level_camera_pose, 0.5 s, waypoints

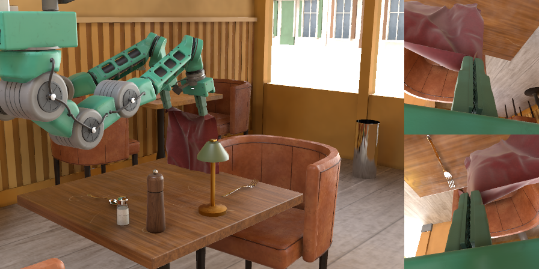R 7 339 1795, 19 96 19, -73 0 69, 2. L -124 337 1918, 18 96 19, -73 0 68, 1. Base. Camera 1351, 0 22 98, 100 0 0
R502585699519596519427500569002 L469584729518596519427500568001 B500500500

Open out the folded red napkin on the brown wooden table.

R503589698519596519428501569005 L470589730519596520427500568000
